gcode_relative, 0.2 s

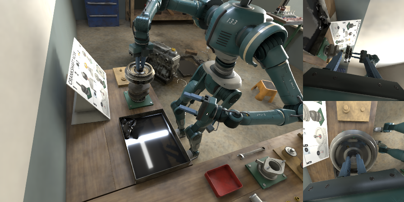R 531 -10 237, 0 0 -100, -97 -25 0, 18. L 415 266 223, 73 -68 0, -3 -2 100, 66. Base. Camera 766 668 699, -31 -64 -70, -93 34 11

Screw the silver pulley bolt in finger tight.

T1 G91 G1 X0.0 Y0.0 Z0.0 A0.1 B0.1 C-24.8 S0.0
